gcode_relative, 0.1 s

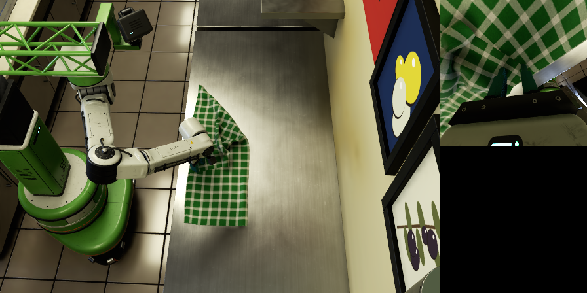R 676 -139 918, 0 0 -100, -52 -85 0, 32. Camera 871 -966 2339, -7 54 -84, 100 6 -5

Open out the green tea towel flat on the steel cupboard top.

G91 G1 X0.6 Y1.0 Z-0.7 A0.0 B0.0 C0.0 S28.5
